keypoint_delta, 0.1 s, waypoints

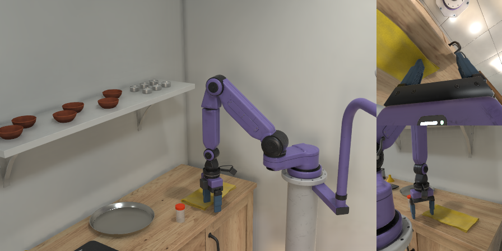R 69 870 1641, 0 100 0, 41 0 -91, 80. Camera 896, -1 31 95, 100 3 0

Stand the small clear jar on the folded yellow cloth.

R497494498503501497499501505
